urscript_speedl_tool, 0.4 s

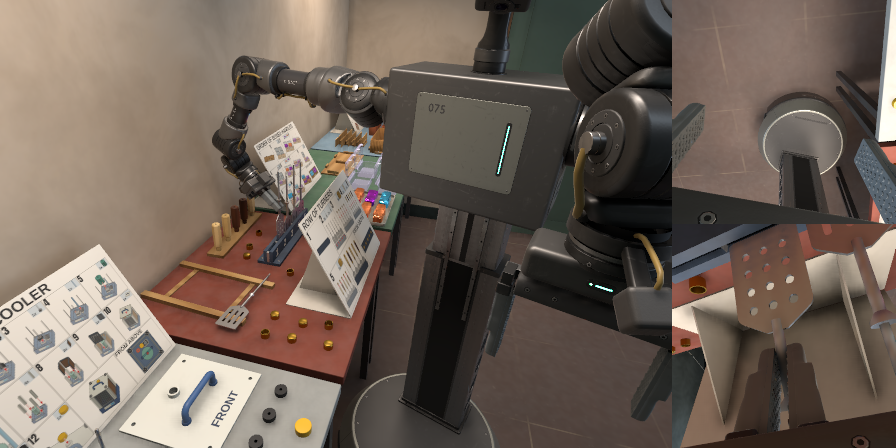R -173 582 1201, 69 63 -34, 45 0 89, 7. L 215 281 260, 0 100 0, -83 0 56, 110. Camera 747, 2 47 88, 100 -3 0

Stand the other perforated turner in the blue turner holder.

speedl(in_tool([0.059, 0.000, 0.048, 0.03, 0.01, 0.01]), a=5) # right
rq_move(255) # right
speedl(in_tool([0.000, 0.000, 0.000, 0.00, 0.00, 0.00]), a=5) # left
rq_move(0) # left
